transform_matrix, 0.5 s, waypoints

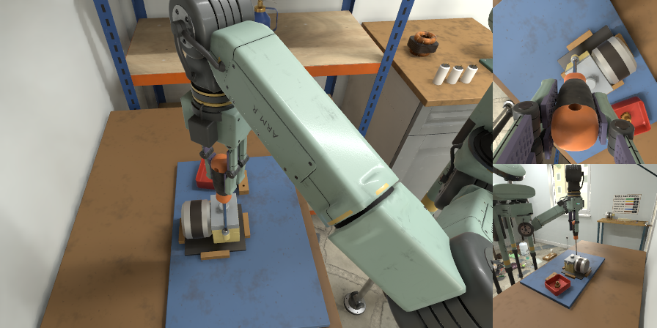R 668 -101 250, 1 0 -100, 72 -69 0, 31. Camera 710 239 632, -16 -67 -73, -97 23 0
matrix: 0.690 0.724 0.006 0.668 0.724 -0.690 0.003 -0.101 0.006 0.002 -1.000 0.250; gripper: 0.031

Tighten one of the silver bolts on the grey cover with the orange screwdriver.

matrix: 0.939 -0.344 0.000 0.667 -0.344 -0.939 0.004 -0.095 -0.002 -0.004 -1.000 0.248; gripper: 0.020
